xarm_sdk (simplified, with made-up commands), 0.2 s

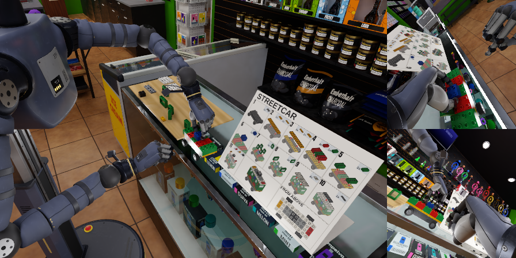R 455 -48 73, 78 37 -50, 45 22 86, 0, tips 21 44 80, 18 47 124, 6 43 74, -10 40 66, -22 39 60. L 554 64 76, 0 0 -100, -55 84 0, 18, tips 11 -23 124, 15 -69 125, 7 -44 65, -10 -42 59, -22 -41 53. Base. Camera 511 -748 674, 2 82 -58, 100 -3 0
right.set_servo_cartesian([455.5, -48.2, 73.1, 120.1, 0.2, 115.3])
right.set_gripper_position(0)
right.move_thumb(20.9, 43.8, 80.3)
right.move_index(17.6, 47.3, 124.4)
right.move_middle(5.7, 43.2, 74.5)
right.move_ring(-10.2, 40.0, 65.9)
right.move_little(-22.4, 39.1, 59.8)
left.set_servo_cartesian([553.8, 63.6, 76.0, -179.9, -0.2, -146.8])
left.set_gripper_position(162)
left.move_thumb(11.4, -23.1, 124.0)
left.move_index(15.1, -68.6, 125.3)
left.move_middle(6.7, -44.2, 65.1)
left.move_ring(-10.2, -41.7, 58.7)
left.move_little(-22.3, -41.2, 53.4)
base.move(0.0, 0.0, 0.0)

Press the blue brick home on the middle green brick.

right.set_servo_cartesian([455.8, -48.2, 73.2, 120.1, 0.2, 115.3])
right.move_thumb(21.1, 44.7, 79.9)
right.move_index(17.1, 47.3, 124.3)
right.move_middle(5.7, 43.2, 74.4)
right.move_ring(-10.2, 40.1, 65.6)
right.move_little(-22.3, 39.1, 59.8)
left.set_servo_cartesian([553.9, 63.4, 86.1, -179.8, -0.2, -146.7])
left.set_gripper_position(210)
left.move_thumb(13.1, -18.6, 124.0)
left.move_index(15.0, -72.6, 125.3)
left.move_middle(6.7, -43.9, 67.3)
left.move_ring(-10.3, -41.7, 59.8)
left.move_little(-21.6, -40.8, 54.5)
base.move(0.1, 0.0, 0.0)
